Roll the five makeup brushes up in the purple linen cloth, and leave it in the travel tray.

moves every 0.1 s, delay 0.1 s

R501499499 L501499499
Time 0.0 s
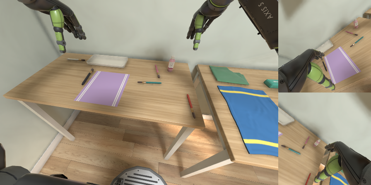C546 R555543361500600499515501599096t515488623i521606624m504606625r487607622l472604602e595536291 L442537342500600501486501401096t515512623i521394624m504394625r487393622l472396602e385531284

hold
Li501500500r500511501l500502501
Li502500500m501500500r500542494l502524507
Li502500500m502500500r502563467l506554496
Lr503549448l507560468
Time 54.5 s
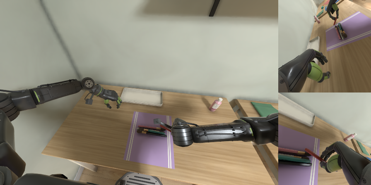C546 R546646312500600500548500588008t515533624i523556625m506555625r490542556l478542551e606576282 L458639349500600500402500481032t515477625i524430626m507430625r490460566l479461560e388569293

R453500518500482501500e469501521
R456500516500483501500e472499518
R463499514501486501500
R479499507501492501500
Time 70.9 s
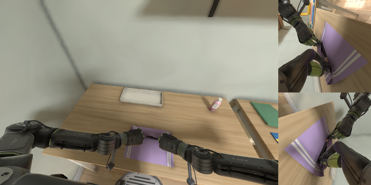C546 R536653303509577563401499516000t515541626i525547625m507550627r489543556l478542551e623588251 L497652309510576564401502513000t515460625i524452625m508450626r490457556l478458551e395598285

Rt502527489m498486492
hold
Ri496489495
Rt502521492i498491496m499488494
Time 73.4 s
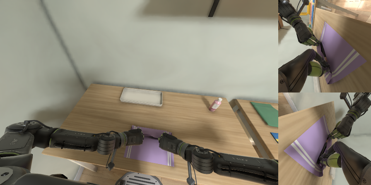C546 R536653303509577563401499516000t516542626i524548625m508550627r489543556l478542551e623588251 L497653309509576564401501513000t515460625i524452625m508450626r490457556l478458551e395598285

Ri495489495m497486492
Rt501525490i495491496
Rt501518493i497495498m500489494
Rt501519492i497491496m499488493
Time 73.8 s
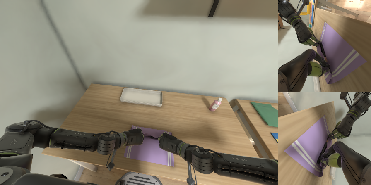C546 R536653303509577563401499516000t516544625i524547625m506550627r489543556l478542551e623588251 L497653309509576564401501513000t515460625i524452625m508450626r490457556l478458551e395598285

Rt501518493i497492497m500488494
Rt502512496i498495498m502492496
Rt501513496m501491496 L500499499
Rt500516494i497493497m499490494
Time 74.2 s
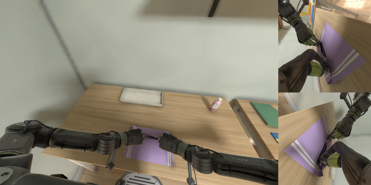C546 R536653303509577563401499516000t516544625i524547625m506550627r489543556l478542551e623588251 L497653309509576564401501513000t515460625i524452625m508450626r490457556l478458551e395598285

Rt501518493i497492497m499489494
Rt501520492i496491496m499488493
Rt501522491i496491496m498487493
Rt501524490i495490496m498486492
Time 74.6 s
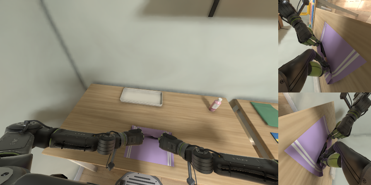C546 R535653303509577563401499516000t517544625i525548625m508551627r489543556l478542551e623588251 L497653309509576564401501513000t515460625i524452625m508450626r490457556l478458551e395598285

R500501499500500500500t500524490
Ri495488495
hold
hold
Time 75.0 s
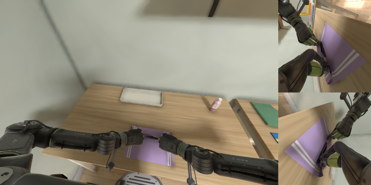C546 R535653303509577564401499516000t516544625i524548625m507550627r489543556l478542551e623588251 L497653309509576564401501513000t515460625i524452625m508450626r490457556l478458551e395598285

hold
hold
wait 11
R501500500t501523491i495491496m498487493 L500499500t502476490i496510496m497511494
Rt500510496i498499499m499497496r500498502l501499502 L500498500t501487495i499500499m498502497r500501502l500501501
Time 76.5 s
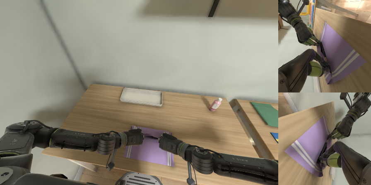C546 R535653303509577564401499516000t516544625i525547625m507550627r489543556l478542551e623588251 L497653309509576564401501513000t515460625i524452625m508450626r490457556l478458551e395598285

R500498501t500491499i500514501m501512498r500499504l501499503 Lt500505499i501485502m499489499r500502506l501501504
R499497500t501484499i502520501m502519499r500498509l501498507 L500498499t500516499i500483500m498481499r500503509l501502508
R499497499t500477499i500517500m501518499 L500498499t500519500i501481499m499481500l501502506
R500496498t500485500i499512500l500499504 L500496499t500512500i499489499m499490500r500501504
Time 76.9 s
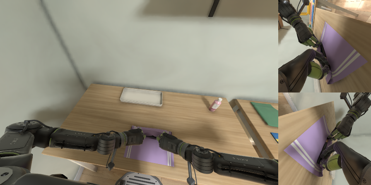C546 R536653303509577563401499516014t515534624i525562626m506564625r490541563l479540556e623588251 L497652309509577564401501513017t515469624i525438626m507436625r490460563l479460557e395597285

R500487496498500500500m501503500r500500502l500500502 L498487496498500500500i499495500r500500502l500500501
R501479494494500501500t500499501 L497478494494500501500l500500501
R502477496489500501500l500500501 L497477493489500502500
R503481498485500502500 L498480493485500502500
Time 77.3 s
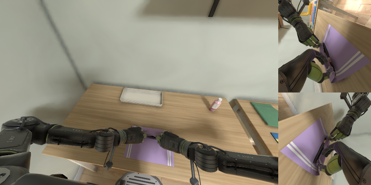C546 R536647301508581558401499516032t515523625i523570626m507570625r490541566l479539559e624584252 L496646308508580559401501512032t515477624i524430625m506430625r490460566l479461559e394594287

R503486495483500502500 L497485492483500502500
R503490489483500502500 L495490490483500503500
R503494483483499503500 L493494486483501503500
R504498479483500503500e502479504 L491498482483501503500
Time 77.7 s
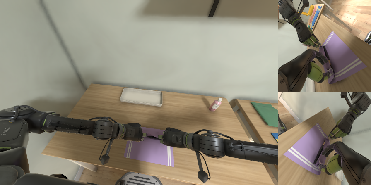C546 R537642297505593537401499516031t515524625i523570626m507570625r490541566l478539560e626572256 L494641303505593537401501512032t515477624i524430625m506430625r490460566l479461559e394585292

R503502475483500502500 L490501478483500502500
R502505470483500502500 L489505474483500502500
R500511463483500502500 L487511468483500503500
R497514461484500502500 L488514466485500503500
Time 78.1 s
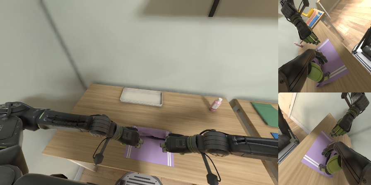C546 R539644285502599512401500516031t515524625i523570626m507570625r490541566l478539560e627565257 L489643292502599512401500513032t515477624i524430625m506430625r490460566l479461559e392580293

R497509474490500502500 L492509478491500501500
R499503490 L497503492496500500500
hold
hold
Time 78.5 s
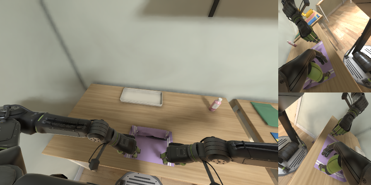C546 R538647276500600500401500516031t515524625i523570626m507570625r490541566l478539560e627567256 L487647284500600500401500512032t515477624i524430625m506430625r490460566l479461559e390581291

hold
hold
R498508503 L502508503e505502504
R497516507 L504516506e508505506
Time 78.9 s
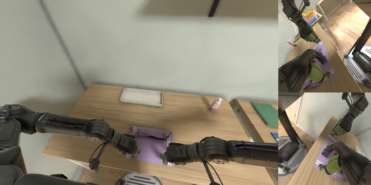C546 R538648276500600500401500516031t515524625i523570626m507570625r490541566l478539560e627567256 L487647284500600500401500512032t515477624i524430625m506430625r490460566l479461559e390581291

R498517507 L503518506
R499514503500500500500 L502515503
R499512500 L500512500
R499509499 L500509498
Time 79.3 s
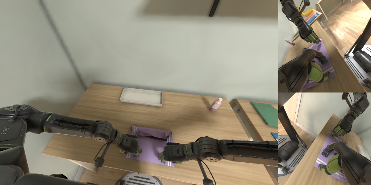C546 R537655278500600499401500516031t515524625i523570626m507570625r490541566l478539560e625570259 L488655286500600500401500513032t515477624i524430625m506430625r490460566l479461559e393584292

R500505499 L500505499
hold
Lt500496500i500502500m500501500
Rt500501499 Lt501490498i499505499m500504499r500500497l500500498
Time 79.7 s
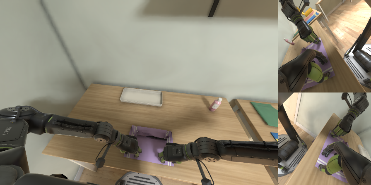C546 R537656279500600500401500516032t515523625i523570626m507570625r490541566l478539560e624572260 L488656287500600500401500512032t515477624i524430625m506430625r490460566l479461559e393585292

Ri501500499 Lt501484496i499507498m500507498l501500497
Rt500504499i501497499m500498500 Lt501487497i499506499r500500497
R500502499t500504500i500495500m500495500 Lt501487496i499507498m500507498r500500497l501499498
R498501499i500496500 L501500499t501491498i499507499m500506499r500500497l501500498
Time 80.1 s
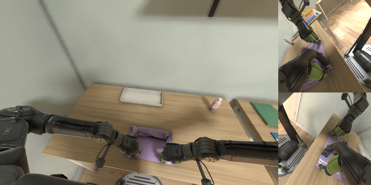C546 R537657278500600500401500516030t515524624i524568625m507569625r490541566l478539560e624572260 L488656287500600500401500512011t516462621i523436624m506436623r490460563l479461556e393585292

R497501500t500503500i500496500m499495500 L502500499t501492498i500507499m500505499r500500497l500500498
R498501500t500504500i500496500m499495500 L503499499t500495499i500505499m500504499r500500497l500500498
R498501499i500496500m500495500 L503499499t500495499i500505499m500504499l500500498
R497501499t500504500i500496500m500495500 L503500498i499506499m500504500r500499497l500499498
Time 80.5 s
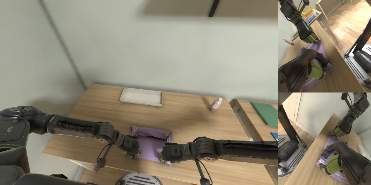C546 R536657279500600500401500516021t515527624i524563625m506563625r490541566l478539560e624572261 L489657286500600500401500512000t517455619i523442623m506442622r490460559l479460554e394586293

R497501499t500504500i500495500m500495500 L502500498t500494498m500504500l500499498
R497501499t500504500i500496500m500495500 L502500499t500492497i499507498m499505499
R497501499t500505500i500495500m500495500 L503500499r500499499l500499499
R497501500t500505500i500495500m500495500 L503500499i499507498
